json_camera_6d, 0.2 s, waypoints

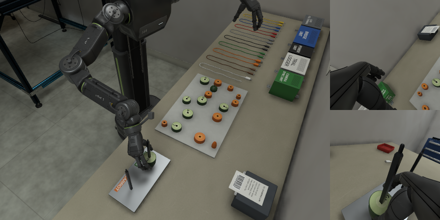R -61 181 859, 44 64 63, -14 75 -65, 67, tips 12 -1 105, 20 79 105, 6 79 105, -8 34 52, -18 33 47. L 328 -353 929, 0 66 75, -71 -52 47, 81, tips 13 10 103, 18 -89 104, 3 -90 105, -11 -90 102, -24 -88 86. Base. Camera 828, 0 -67 -75
{"right": {"position": [-0.061, 0.181, 0.859], "rotation": [0.886, -0.196, -0.421, -0.143, 0.746, -0.650], "gripper": 0.067, "thumb": [0.012, -0.001, 0.105], "index": [0.020, 0.079, 0.105], "middle": [0.006, 0.079, 0.105], "ring": [-0.008, 0.034, 0.052], "little": [-0.018, 0.033, 0.047]}, "left": {"position": [0.328, -0.353, 0.929], "rotation": [-0.701, 0.533, -0.474, -0.713, -0.523, 0.466], "gripper": 0.081, "thumb": [0.013, 0.010, 0.103], "index": [0.018, -0.089, 0.104], "middle": [0.003, -0.090, 0.105], "ring": [-0.011, -0.090, 0.102], "little": [-0.024, -0.088, 0.086]}, "base": [0.000, 0.000, 0.000]}

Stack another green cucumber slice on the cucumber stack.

{"right": {"position": [-0.061, 0.168, 0.845], "rotation": [0.885, -0.198, -0.422, -0.145, 0.745, -0.651], "gripper": 0.067, "thumb": [0.012, 0.000, 0.105], "index": [0.020, 0.079, 0.105], "middle": [0.005, 0.079, 0.105], "ring": [-0.008, 0.034, 0.053], "little": [-0.018, 0.032, 0.050]}, "left": {"position": [0.328, -0.353, 0.929], "rotation": [-0.701, 0.533, -0.475, -0.713, -0.523, 0.467], "gripper": 0.081, "thumb": [0.013, 0.010, 0.103], "index": [0.018, -0.089, 0.104], "middle": [0.003, -0.090, 0.105], "ring": [-0.011, -0.090, 0.102], "little": [-0.024, -0.088, 0.086]}, "base": [0.000, 0.000, 0.000]}
